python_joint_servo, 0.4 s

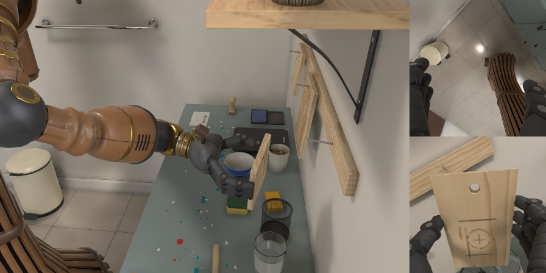R joints -38 69 109 -31 -78 -130, 407 -697 317, 49 -86 -13, -84 -42 -35, 94, tips 0 -57 146, 23 55 146, 0 55 147, -23 55 147. L joints -11 141 121 -48 57 -67, 435 370 518, 0 0 -100, 0 -100 0, 126, tips 0 76 145, 23 -74 147, 0 -74 147, -23 -74 147. Torso joints 942. Camera -31 -1119 777, 50 68 -53, 79 -61 -3
right.servo_j([-0.671, 1.197, 1.896, -0.541, -1.361, -2.273])
right.gripper.move(0.094)
right.move_thumb(0.000, -0.057, 0.146)
right.move_index(0.023, 0.055, 0.146)
right.move_middle(0.000, 0.055, 0.147)
right.move_ring(-0.023, 0.055, 0.147)
left.servo_j([-0.186, 2.455, 2.109, -0.840, 0.991, -1.172])
left.gripper.move(0.126)
left.move_thumb(0.000, 0.076, 0.145)
left.move_index(0.023, -0.074, 0.147)
left.move_middle(0.000, -0.074, 0.147)
left.move_ring(-0.023, -0.074, 0.147)
torso.move(0.942)

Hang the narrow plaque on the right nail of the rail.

right.servo_j([-0.716, 1.274, 1.741, -0.778, -1.181, -2.329])
right.gripper.move(0.080)
right.move_thumb(0.000, -0.031, 0.145)
right.move_index(0.023, 0.042, 0.148)
right.move_middle(0.000, 0.042, 0.147)
right.move_ring(-0.023, 0.041, 0.147)
left.servo_j([-0.185, 2.453, 2.109, -0.842, 0.992, -1.171])
